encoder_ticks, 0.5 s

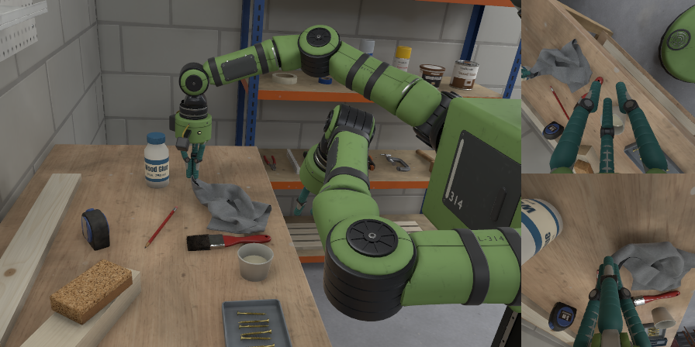R joints -61 133 32 62 126 -70 72, 541 -452 69, 0 0 -100, -95 -30 0, 4. L joints 82 -3 -79 107 -108 78 -6, 325 -205 117, 8 -48 -88, -89 36 -28, 26. Torso joints 713. Camera 558 530 538, -17 -89 -43, -99 15 7
1354,3564,2411,2755,3480,1250,2862,4,2984,2016,1148,3270,820,2930,1977,26,713

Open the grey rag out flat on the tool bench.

1355,3564,2410,2756,3480,1250,2863,6,2939,1921,1123,3016,797,2826,1848,26,713
